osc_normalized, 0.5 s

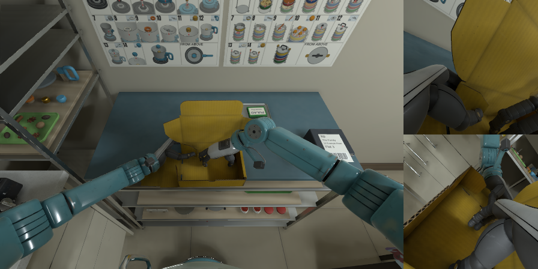R 457 -56 17, 7 0 -100, 5 100 1, 74, tips 15 2 125, 21 89 125, 4 94 126. L 500 35 32, 2 -96 -29, -100 -2 0, 15, tips 16 -35 122, 21 -66 125, 4 -65 125. Base. Head 0 52. Camera 116 0 622, 62 0 -79, 0 -100 0

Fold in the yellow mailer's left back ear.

[0.000, 0.000, 0.000, 0.000, 0.000, 0.000, -0.64, 0.000, 0.000, 0.000, 0.000, 0.000, 0.000, 0.000, 0.000, 0.000, 0.010, 0.079, 0.010, 0.040, -0.002, 0.003, 0.56, -0.010, 0.045, 0.014, 0.001, -0.035, 0.014, 0.000, -0.017, 0.005, 0.000, 0.000, 0.000, 0.000, 0.000]
